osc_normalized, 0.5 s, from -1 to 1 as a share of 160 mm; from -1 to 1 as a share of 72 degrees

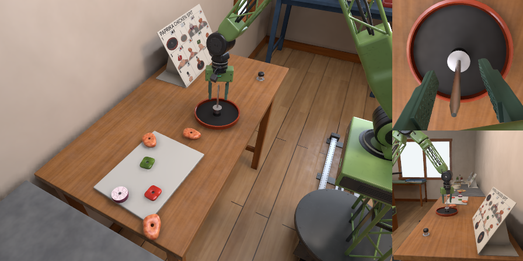R 723 128 98, -6 13 -99, 91 41 0, 56. Base. Camera 345 1008 815, 35 -63 -69, -88 -48 -1

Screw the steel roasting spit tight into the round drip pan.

[-0.009, 0.014, -0.085, 0.241, 0.105, 0.001, -0.08, 0.000, 0.000, 0.000]
